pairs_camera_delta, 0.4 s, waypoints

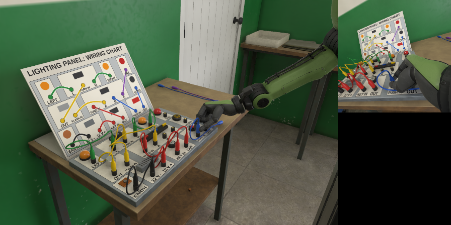R 105 51 887, -59 78 -19, -69 -37 62, 0, tips 17 38 124, 16 59 126, 6 45 62, -10 43 55. Camera 1332, 1 -88 -47

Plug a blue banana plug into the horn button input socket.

position x=+2 y=+9 z=+5 rotation rx=+0.1 ry=+0.1 rz=-0.9 thumb thumb_x=+2 thumb_y=+26 thumb_z=-13 index index_x=+6 index_y=-28 index_z=-13 middle middle_x=+0 middle_y=+0 middle_z=+0 ring ring_x=+0 ring_y=-1 ring_z=+0
